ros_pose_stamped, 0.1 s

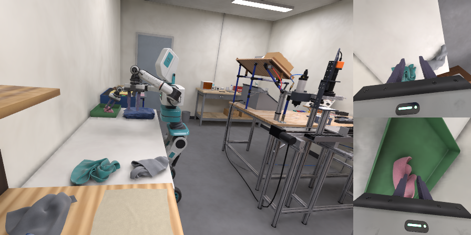R 710 -403 888, 48 0 -88, 83 34 45, 32. L 383 510 1132, 4 13 -99, -97 26 0, 50. Base. Camera 321 1733 1455, -19 -94 -29, -98 17 9
right_pose: {position: {x: 0.7097, y: -0.4028, z: 0.8879}, orientation: {x: 0.559, y: 0.792, z: 0.142, w: 0.200}}
right_gripper: {position: 0.0320}
left_pose: {position: {x: 0.3827, y: 0.5102, z: 1.1321}, orientation: {x: -0.608, y: 0.791, z: 0.043, w: 0.055}}
left_gripper: {position: 0.0498}
base: {forward: 0.0000, left: 0.0000, turn_left: 0.000}

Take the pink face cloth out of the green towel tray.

right_pose: {position: {x: 0.7097, y: -0.4026, z: 0.8878}, orientation: {x: 0.559, y: 0.792, z: 0.141, w: 0.200}}
right_gripper: {position: 0.0049}
left_pose: {position: {x: 0.3828, y: 0.5100, z: 1.1323}, orientation: {x: -0.608, y: 0.791, z: 0.043, w: 0.055}}
base: {forward: -0.0001, left: 0.0000, turn_left: 0.000}
